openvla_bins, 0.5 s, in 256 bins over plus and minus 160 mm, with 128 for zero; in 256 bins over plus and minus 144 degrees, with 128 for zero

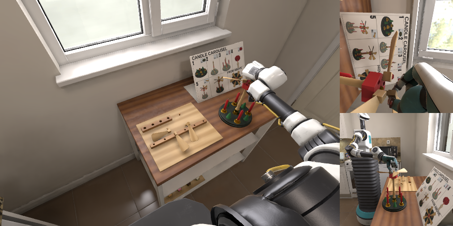R 418 -182 825, 57 -1 82, -66 -61 45, 1, tips 16 35 124, 17 57 125, 7 45 63, -10 43 56, -22 42 51. Base. Head -28 49. Camera 1560, 0 -66 -75

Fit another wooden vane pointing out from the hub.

130 130 129 128 127 130 0 128 128 128 128 128 128 128 128 128 128 128 128 128 128 128 128 128 128 128 128
